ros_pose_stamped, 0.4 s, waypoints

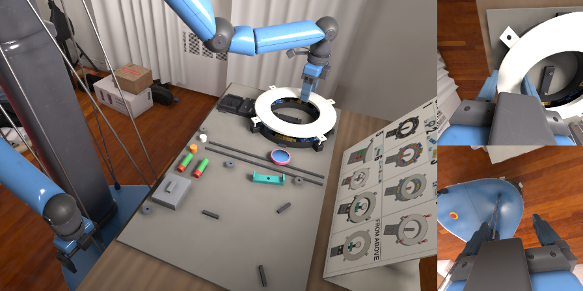R 136 -214 553, 0 0 -100, 0 -100 0, 94. L 538 513 826, 0 0 -100, -12 -99 0, 51. Base. Camera 658 -408 1393, -32 65 -69, 88 47 3
right_pose: {position: {x: 0.1363, y: -0.2137, z: 0.5535}, orientation: {x: 1.000, y: 0.000, z: 0.000, w: 0.000}}
right_gripper: {position: 0.0940}
left_pose: {position: {x: 0.5376, y: 0.5128, z: 0.8264}, orientation: {x: 0.998, y: -0.059, z: -0.001, w: 0.001}}
left_gripper: {position: 0.0513}
base: {forward: 0.0000, left: 0.0000, turn_left: 0.000}

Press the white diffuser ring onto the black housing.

right_pose: {position: {x: 0.1362, y: -0.2137, z: 0.5535}, orientation: {x: 1.000, y: 0.000, z: 0.000, w: 0.000}}
left_pose: {position: {x: 0.5373, y: 0.5131, z: 0.8170}, orientation: {x: 0.998, y: -0.060, z: -0.001, w: 0.002}}
left_gripper: {position: 0.0415}
base: {forward: 0.0000, left: 0.0001, turn_left: 0.000}
